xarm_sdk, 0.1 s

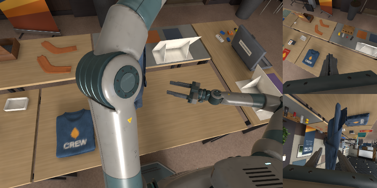R 585 -114 486, 54 81 -20, -83 56 1, 65. L 690 92 889, 40 24 -88, 52 -86 0, 3. Base. Camera 158 228 1253, 47 -18 -86, -23 -97 7
right.set_servo_cartesian([585.2, -114.0, 486.2, 176.2, 78.4, -127.7])
right.set_gripper_position(429)
left.set_servo_cartesian([690.5, 91.8, 889.0, -179.9, -28.1, 31.1])
left.set_gripper_position(19)
base.move(0.0, 0.0, 0.0)

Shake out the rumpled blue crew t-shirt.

right.set_servo_cartesian([587.1, -91.4, 497.5, 177.0, 76.3, -130.9])
right.set_gripper_position(410)
left.set_servo_cartesian([695.8, 90.9, 890.2, -179.8, -28.1, 38.0])
left.set_gripper_position(20)
base.move(0.0, -0.1, 0.0)
